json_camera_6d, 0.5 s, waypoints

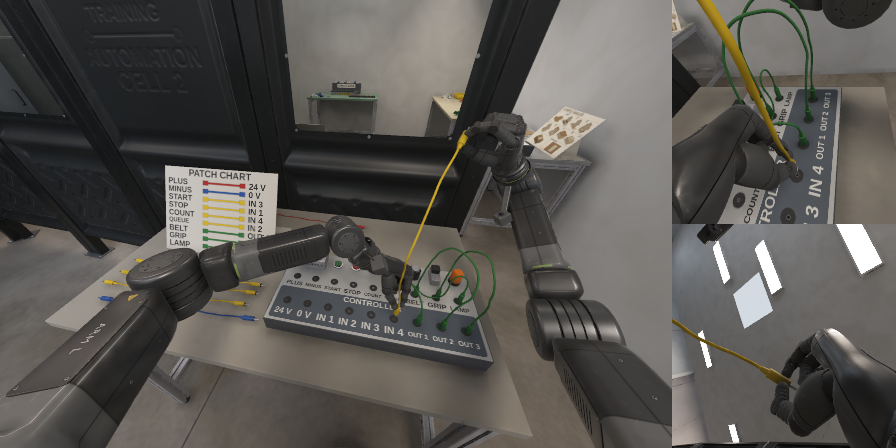R 234 -171 416, -92 -39 6, 2 -19 -98, 0, tips 18 35 106, 19 56 108, 6 45 63, -10 43 56, -22 42 51. L 147 184 524, 16 94 31, -92 25 -29, 0, tips 14 -37 125, 16 -53 126, 6 -45 63, -10 -42 56, -22 -41 51. Base. Head 0 34. Camera 1382, 0 -79 -61
{"right": {"position": [0.234, -0.171, 0.416], "rotation": [-0.395, 0.900, -0.183, 0.022, -0.190, -0.982], "gripper": 0.000, "thumb": [0.018, 0.035, 0.106], "index": [0.019, 0.056, 0.108], "middle": [0.006, 0.045, 0.063], "ring": [-0.010, 0.043, 0.056], "little": [-0.022, 0.042, 0.051]}, "left": {"position": [0.147, 0.184, 0.524], "rotation": [0.350, 0.239, -0.906, -0.924, 0.248, -0.291], "gripper": 0.000, "thumb": [0.014, -0.037, 0.125], "index": [0.016, -0.053, 0.126], "middle": [0.006, -0.045, 0.063], "ring": [-0.010, -0.042, 0.056], "little": [-0.022, -0.041, 0.051]}, "base": [0.000, 0.000, 0.000], "head": [-0.001, 0.601]}

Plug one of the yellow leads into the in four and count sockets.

{"right": {"position": [0.233, -0.169, 0.417], "rotation": [-0.388, 0.903, -0.183, 0.021, -0.190, -0.982], "gripper": 0.000, "thumb": [0.019, 0.049, 0.099], "index": [0.023, 0.039, 0.096], "middle": [0.006, 0.045, 0.064], "ring": [-0.010, 0.043, 0.056], "little": [-0.022, 0.042, 0.051]}, "left": {"position": [0.146, 0.184, 0.523], "rotation": [0.350, 0.240, -0.905, -0.924, 0.251, -0.290], "gripper": 0.000, "thumb": [0.016, -0.052, 0.120], "index": [0.019, -0.038, 0.120], "middle": [0.006, -0.045, 0.063], "ring": [-0.011, -0.042, 0.056], "little": [-0.021, -0.041, 0.051]}, "base": [0.000, 0.000, 0.000], "head": [-0.003, 0.601]}
